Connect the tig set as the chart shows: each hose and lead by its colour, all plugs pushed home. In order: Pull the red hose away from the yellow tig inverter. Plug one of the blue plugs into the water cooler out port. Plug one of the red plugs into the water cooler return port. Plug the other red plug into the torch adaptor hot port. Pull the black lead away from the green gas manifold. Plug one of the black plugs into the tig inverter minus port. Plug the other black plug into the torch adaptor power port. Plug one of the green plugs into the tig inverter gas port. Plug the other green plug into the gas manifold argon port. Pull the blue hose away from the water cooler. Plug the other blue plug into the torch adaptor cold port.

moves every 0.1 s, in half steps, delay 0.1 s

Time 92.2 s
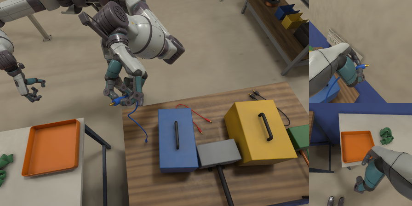C562 R314716393538588528467541415030t524523634i524593636m509554593e233656495 L470604306468552421409508541001t525458633i527429636m509444578e514666418

L499608502510492500500t502483491i503517490e511550519
L499608502510492500500t502482491e510550520
L499608502510492500500t502481490i503518489e507548521
L497606500510492500500e505546519
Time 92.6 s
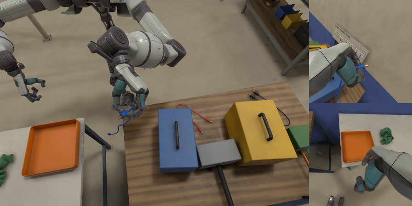C562 R314716393538588528467541415030t524523634i524593636m509554593e233657495 L470629307473557422407504536002t524458633i527429635m509444578e517677422

L497608500510492500500e505546519
L497610500510492500500e502546520
L499606502510492500500t502485493i501515492e501542518
L499606502509492502500t502489495i500511495m500499498e500542520
